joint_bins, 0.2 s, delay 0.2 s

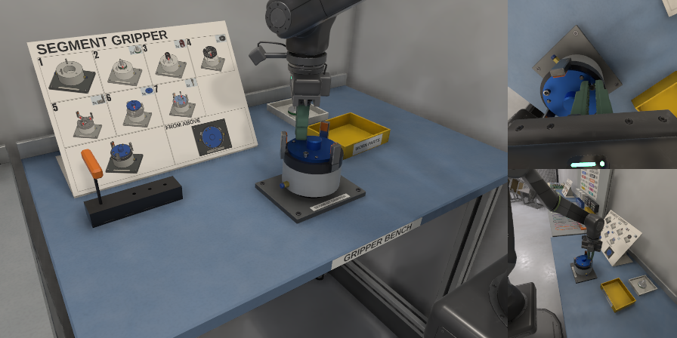R joints -21 30 90 0 60 -34, 513 106 117, 0 0 -100, 82 -57 0, 9. Torso joints 438. Base. Camera -38 579 459, 72 -47 -51, -55 -84 1

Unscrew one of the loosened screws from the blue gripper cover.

128 128 128 128 128 47 0 128 128 128 128
